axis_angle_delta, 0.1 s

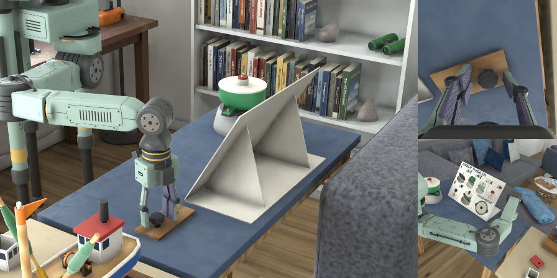R 689 -269 37, 0 0 -100, -34 -94 0, 54. Base. Camera 1509 -1378 862, -48 77 -42, 85 53 1

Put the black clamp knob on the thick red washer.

position: 0.0 0.0 0.0; gripper: 1.4
base: 0.0 0.0 0.0
